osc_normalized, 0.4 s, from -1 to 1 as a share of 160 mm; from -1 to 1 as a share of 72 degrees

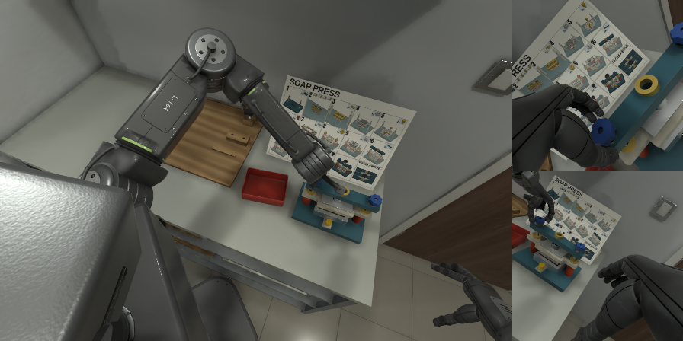R 543 -188 250, -10 26 -96, 72 68 12, 81, tips 13 -10 103, 18 89 104, 3 90 105, -11 90 102, -24 88 86. L 534 165 171, -1 -1 -100, -89 -46 2, 44, tips 13 -11 105, 20 -67 105, 5 -68 105, -8 -34 55, -18 -33 50. Base. Camera 187 -57 753, 29 47 -83, 88 -47 4

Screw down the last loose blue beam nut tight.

[0.001, -0.010, -0.002, 0.000, 0.000, 0.000, -1.00, 0.000, 0.000, 0.000, 0.000, 0.000, 0.000, 0.000, 0.000, 0.000, 0.000, 0.000, 0.000, 0.000, 0.000, 0.000, -0.001, -0.010, 0.004, 0.003, -0.004, 0.284, 0.45, 0.000, -0.074, 0.000, 0.001, 0.079, 0.000, 0.003, 0.076, 0.002, 0.000, 0.000, 0.000, 0.000, 0.000, 0.000, 0.000, 0.000, 0.000]
